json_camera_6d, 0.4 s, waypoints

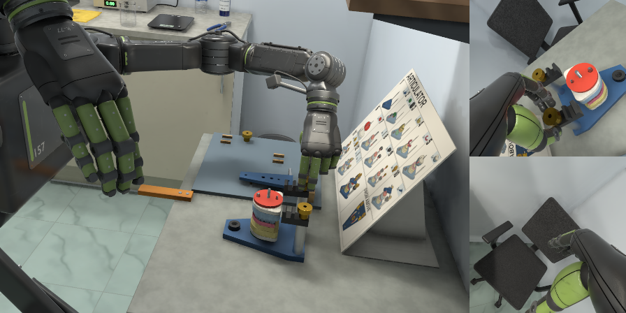R -145 -3 524, -7 87 49, 73 38 -57, 96, tips 15 -12 123, 21 106 124, 4 106 125, -13 107 122, -28 104 102. L 145 46 997, -6 87 50, 11 -49 86, 28, tips 16 -25 124, 24 -69 125, 7 -68 125, -10 -42 56, -22 -42 51. Base. Camera 645, 7 -87 -49
{"right": {"position": [-0.145, -0.003, 0.524], "rotation": [0.683, -0.321, 0.656, 0.727, 0.383, -0.570], "gripper": 0.096, "thumb": [0.015, -0.012, 0.123], "index": [0.021, 0.106, 0.124], "middle": [0.004, 0.106, 0.125], "ring": [-0.013, 0.107, 0.122], "little": [-0.028, 0.104, 0.102]}, "left": {"position": [0.145, 0.046, 0.997], "rotation": [-0.993, -0.103, 0.064, 0.107, -0.491, 0.865], "gripper": 0.028, "thumb": [0.016, -0.025, 0.124], "index": [0.024, -0.069, 0.125], "middle": [0.007, -0.068, 0.125], "ring": [-0.010, -0.042, 0.056], "little": [-0.022, -0.042, 0.051]}, "base": [0.000, 0.000, 0.000]}

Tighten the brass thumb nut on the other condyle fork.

{"right": {"position": [-0.146, -0.004, 0.524], "rotation": [0.683, -0.321, 0.656, 0.727, 0.381, -0.571], "gripper": 0.096, "thumb": [0.015, -0.012, 0.123], "index": [0.021, 0.106, 0.124], "middle": [0.004, 0.106, 0.125], "ring": [-0.013, 0.107, 0.122], "little": [-0.028, 0.104, 0.102]}, "left": {"position": [0.144, 0.045, 0.998], "rotation": [-0.816, 0.241, -0.526, -0.575, -0.436, 0.693], "gripper": 0.030, "thumb": [0.015, -0.024, 0.124], "index": [0.024, -0.069, 0.125], "middle": [0.007, -0.069, 0.125], "ring": [-0.010, -0.040, 0.062], "little": [-0.021, -0.040, 0.055]}, "base": [0.000, 0.000, 0.000]}
